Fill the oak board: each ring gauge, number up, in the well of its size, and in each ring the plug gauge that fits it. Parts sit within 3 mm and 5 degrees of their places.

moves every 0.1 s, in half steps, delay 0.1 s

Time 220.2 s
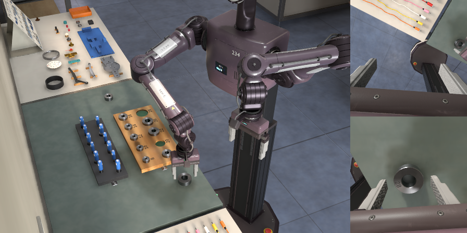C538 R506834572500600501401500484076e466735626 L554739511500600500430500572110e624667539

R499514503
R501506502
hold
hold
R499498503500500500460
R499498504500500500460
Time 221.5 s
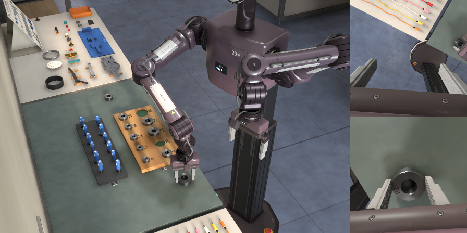C538 R506839572500600500401500484057e467737626 L554739511500600500430500572110e623667539

hold
hold
R499500503500500500500
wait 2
R500480506
R496458512
R485446535498500501500e468464528
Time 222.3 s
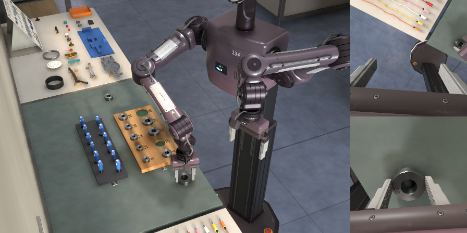C538 R506837573500600500401500484057e467737626 L554739511500600500430500572110e623667539

R476448564496500499500
R466464584
R460482592497500499500
R459494595496500499500
R459498595496500499500e467486600
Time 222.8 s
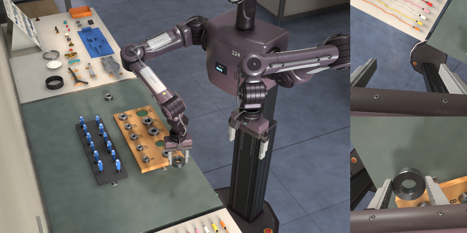C538 R499827590500600497401500484057e454730644 L554739512500600500430500572110e624667539

R461498594497500499500e474484607
R459498595497500499500e483482614
R460498597496500499500
R459496595
R460498597497500499500
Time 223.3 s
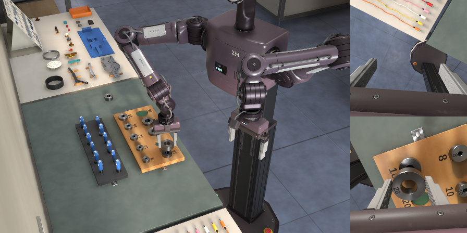C538 R487827616501600493401500484057e448725676 L554739511500600500430500572110e624668539

R459498595496500499500
R459498595
R462498596498500501500
R461498594496500499500
R461498594496500499500
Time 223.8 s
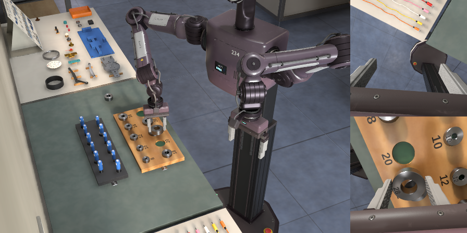C538 R475827642502599489401500484057e460721714 L554739512500600500430500572110e623667539

R461498594
R461498594498500501500e586488569
R459498595496500499500
R462498590496500499500
R465498582498500501500
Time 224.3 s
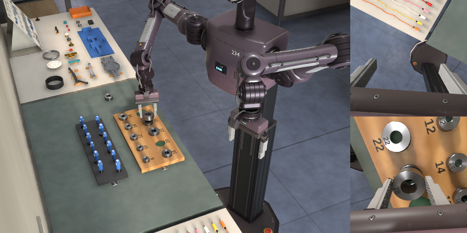C538 R464827668502599485401500484057e485717737 L554739512500600500430500572110e623667539

R471502568498500501500
R482510545
R493514522e503504503
R499508509
hold
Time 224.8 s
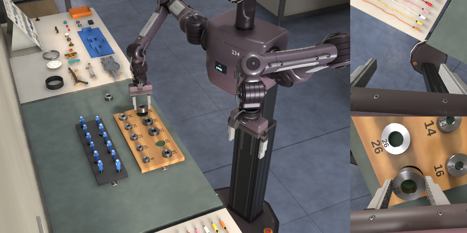C538 R457829684503599483401500484057e493715741 L553739512500600500430500572110e623667539

hold
hold
hold
hold
R503498497
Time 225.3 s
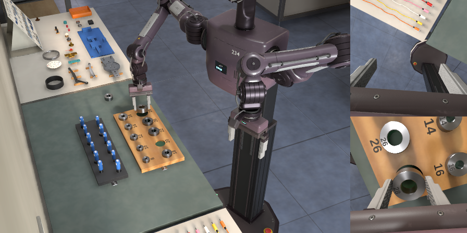C538 R457830684502599483401500484057e493715741 L554739512500600500430500572110e623667539

R505498496498500501500
hold
hold
hold
R500508500
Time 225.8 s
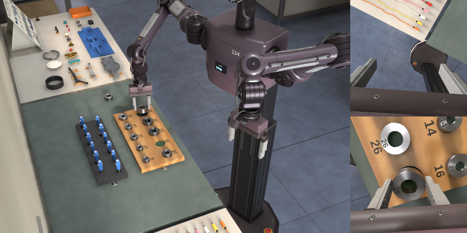C538 R457830684502598483401499484057e493715741 L553739512500600500430500572110e623667539

R500518500
R499512503
R499504504
R503502503
R503502501502500499500
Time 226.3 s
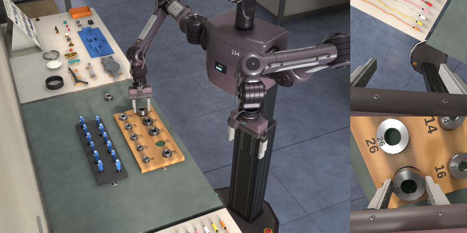C538 R456833684502598483401500484057e491715740 L553739512500600500430500572110e623667539

R502504499511500500500
R502504499518500504500
R501504497521500505500
R501504497520500503500
R503500497513500502500
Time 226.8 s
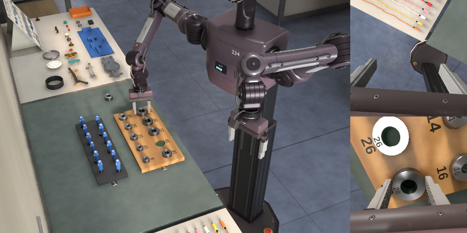C538 R456835684500600496401500484057e484716737 L553739512500600500430500572110e623667539

hold
hold
R502498499498500501513
hold
hold
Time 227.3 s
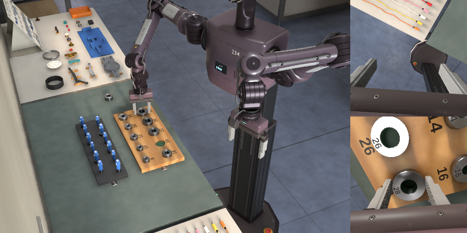C538 R456835684500600500401500484057e481717735 L554739512500600500430500572110e623667539

hold
hold
hold
hold
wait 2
R503480503
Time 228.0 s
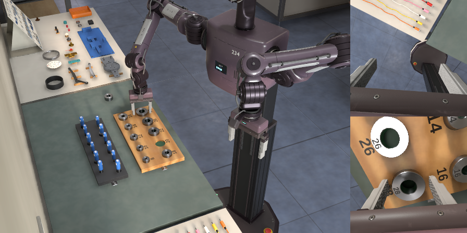C538 R456835684500600500401500484070e481717735 L554739512500600500430500572110e623667539

R496460508
R473456526
R448462546e524500515
R430478561e511504507
R421492566e492504496
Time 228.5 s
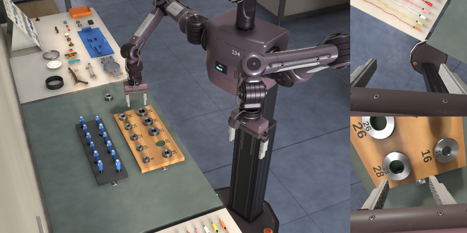C538 R448826691499600500401499484070e488716739 L554739512500600500430500572110e623667539

R420498568e482504491
R422498568e478504486
R424498567e471504485
R424498567
R429498563
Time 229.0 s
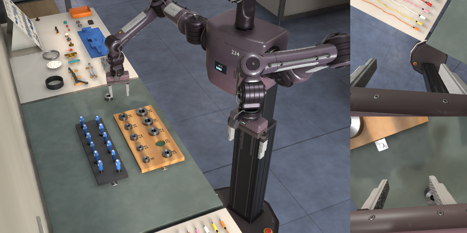C538 R425826710500600499401500484070e484717736 L553739512500600500430500572110e623667539

R437498556
R451498543
R467496526
R488496513
R499498504
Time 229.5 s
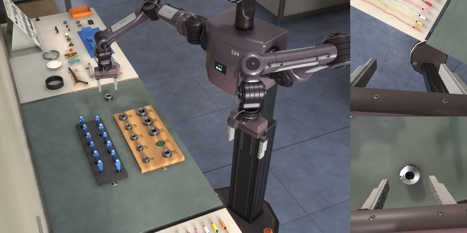C538 R411826722500600500401500484070e475717730 L553739512500600500430500572110e623667539

hold
hold
R504522499502500499493
R501548497
R501550497
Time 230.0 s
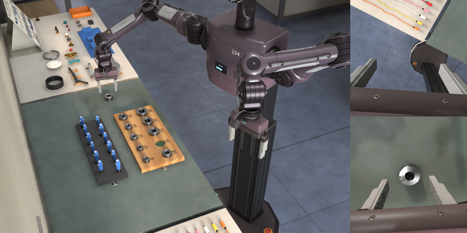C538 R411830722500600500401500484070e473718729 L554739512500600500430500572110e623667539

R502538499500500500489
R504524501
R504514501
hold
hold
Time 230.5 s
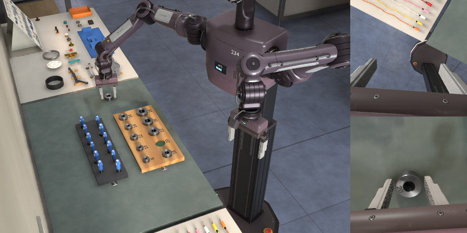C538 R411839722501600500401501484055e468720724 L553739512500600500430500572110e623667539

R502498499499500503460
R502498499500500500460
R503498501500500500460
R502498499500500500490
R503498501500500500490
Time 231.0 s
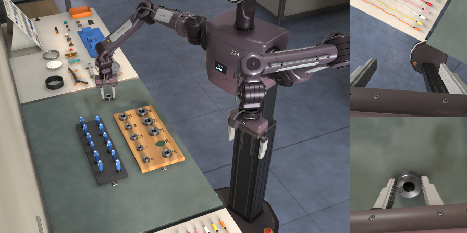C538 R411839722500600500401500484044e468720724 L553739512500600500430500572110e623667539

R503498501500500500490
hold
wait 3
R505478496
R511456490
R529448467498500501500
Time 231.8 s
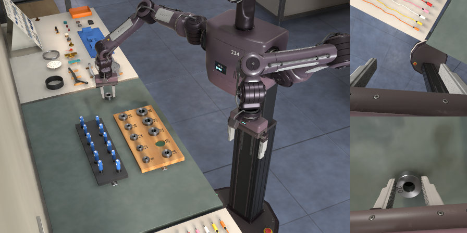C538 R411836721500600500401500484044e469719725 L553739512500600500430500572110e623667539

R547452441496500499500
R558466423496500499500e533498527
R563484414496500499500e527504516
R565494414495500498500e519504510
R563498414493500498500
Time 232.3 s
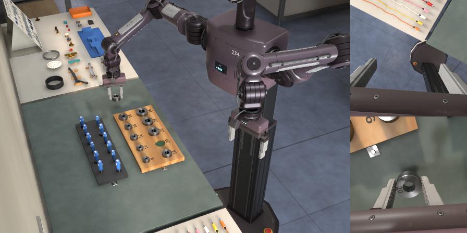C538 R425827702500600497401500484044e479717734 L554739512500600500430500572110e623668539

R565500414
R568498415496500499500
R567496413494500500500
R567496413493500498500
R565496414
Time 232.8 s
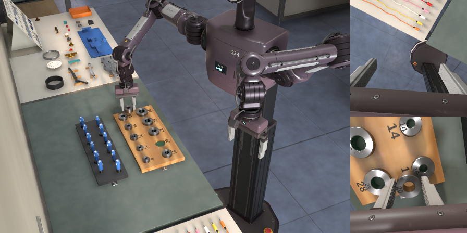C538 R443827678501600492401500484044e480717734 L553739512500600500430500572110e623667539

R565498414496500499500
R565498414496500499500
R566498415496500499500
R565496414496500499500
R565496414495500498500
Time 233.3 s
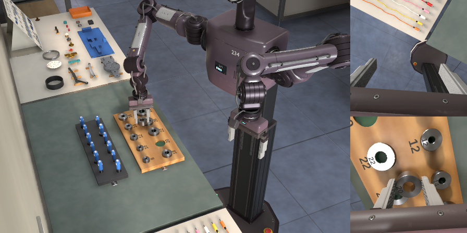C538 R460827654501599488401500484044e470719726 L553739512500600500430500572110e623667539

R566498415495498498500e443510429
R564498416496500499500e443508416
R556498423494500500500e453508421
R550502438
R535508460
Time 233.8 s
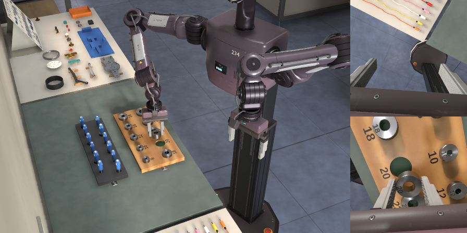C538 R477828631503599484401500484044e456722707 L554739511500600500430500572110e623667539

R519514481498500501500
R506510494
hold
hold
R501498502
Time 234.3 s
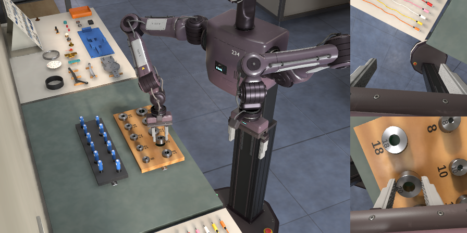C538 R480830627503599483401500484044e453724698 L554739512500600500430500572110e623667539

hold
hold
R501498502
R499498504
hold
hold
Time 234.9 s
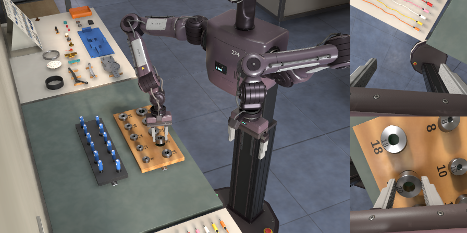C538 R480830627503599483401500484044e453724699 L554739512500600500430500572110e623667539

hold
R502508499
R503518501
R502512506
R501504508
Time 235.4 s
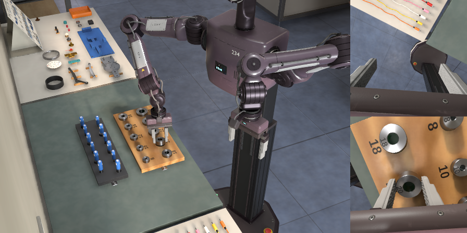C538 R480833627503599483401500484044e453725698 L554739512500600500430500572110e623667539

R500504506
R501506504
R503506501509500501500
R502506499520500502500
R501504497522500503500
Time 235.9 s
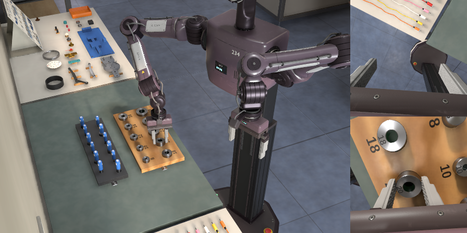C538 R480835627502599488401500484044e452726696 L554739512500600500430500572110e623667539

R501504497520500503500
R502502499511500502500
hold
R503500501500500500500
hold
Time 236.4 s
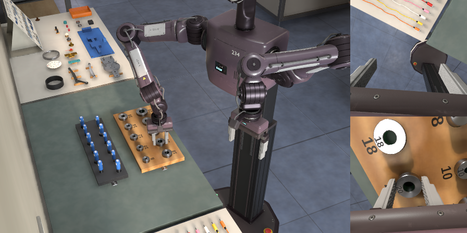C538 R480835627500600500401500484044e449727683 L554739512500600500430500572110e623667539

hold
R503500501500500500513
hold
hold
hold
hold
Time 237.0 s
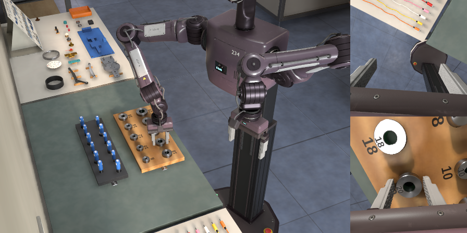C538 R480836627500600500401500484056e449728683 L554739512500600500430500572110e623667539

R500500500
hold
hold
hold
R501476502
R498452501500500500481
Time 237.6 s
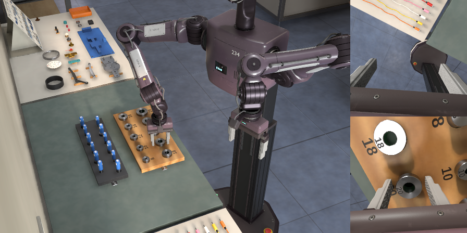C538 R480836627500600500401500484057e449728683 L554739512500600500430500572110e623667539

R480432492
R461422480e498460505
R439434466e496464495
R420456454e495474480
R410476449e495480468
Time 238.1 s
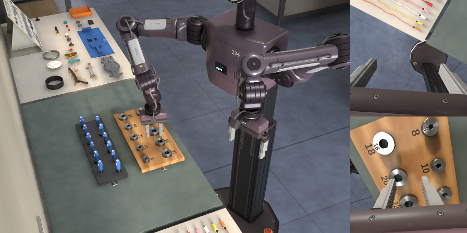C538 R472819622500600500401500484038e449719685 L554739512500600500430500572110e623668539

R407488448
R407494448
R408498450
R413498452
R421498456
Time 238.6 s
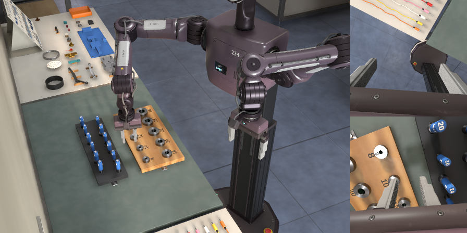C538 R445815607501600501401501484038e448717675 L554739511500600500430500572110e623667539

R439498466
R461498480
R482498491
hold
hold
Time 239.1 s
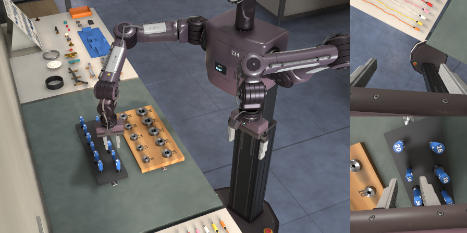C538 R431815599501600500401501484038e448717665 L554739511500600500430500572110e624667539

hold
R499528503500500500495e503508484
R499558504e504524482
R501562504e503530480
R501548504498500501488e504522486
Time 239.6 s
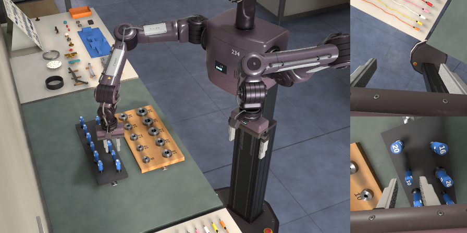C538 R431822599501600500401501484037e448720663 L554739512500600500430500572110e624667539

R501530502e502518489
R503518503e502512487
R503508501e502504487
Re501504491
hold
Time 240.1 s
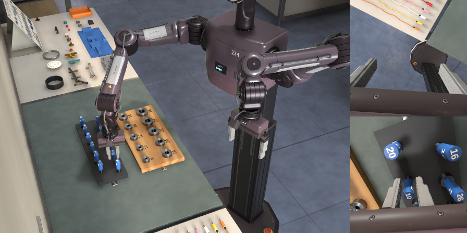C538 R430830599500600500401500484025e449723661 L554739512500600500430500572110e624667539

R501498504500500500475
hold
hold
hold
hold
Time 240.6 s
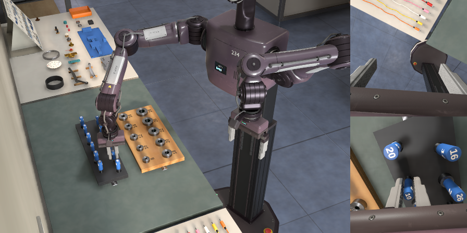C538 R430830599500600500401500484015e449724662 L554739512500600500430500572110e624667539

hold
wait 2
R503480501
R503460503
R506440506
R518432515
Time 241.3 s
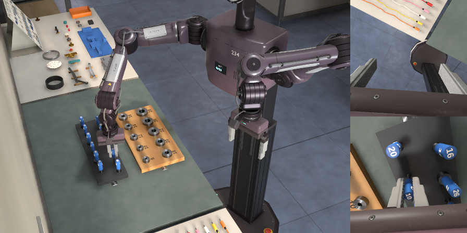C538 R431826599500600499401500484014e448722663 L554739511500600500430500572110e624667539

R543448532
R568476548
R579492555e500494549 Le491498499
R576498554
R567500546
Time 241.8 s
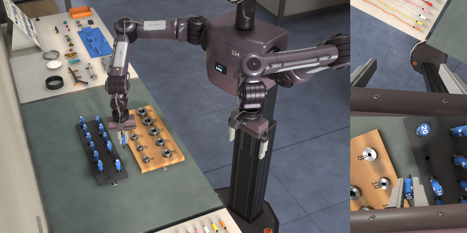C538 R444815608500600500401500484014e448717677 L554739512500600500430500572110e624667539

R556502540
R540504528
R526506519
R514504510
hold
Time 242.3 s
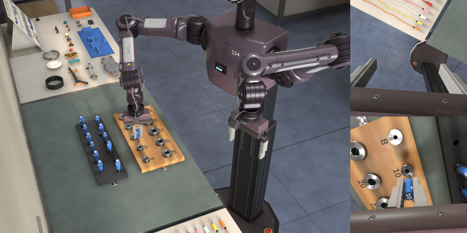C538 R457816618500600500401500484014e449718685 L554739512500600500430500572110e623667539

hold
hold
R500512500501500502500
R500526500
R500528500
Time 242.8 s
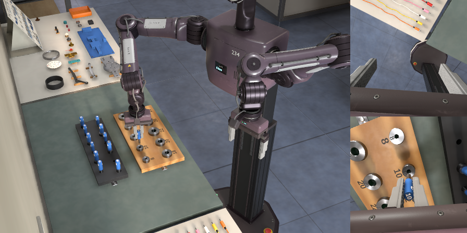C538 R458819618500600500401500484014e449718685 L554739512500600500430500572110e623667539

R500522500
R503518501
R503516501
R501508502
hold
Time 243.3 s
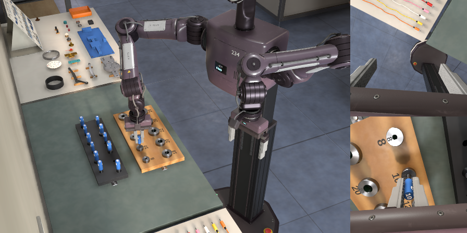C538 R457825618500600500401500484014e448721683 L554739512500600500430500572110e623667539

hold
hold
R501508502
R501516502e499502490
R501516502e499502490
R501512502500500500522e499502490
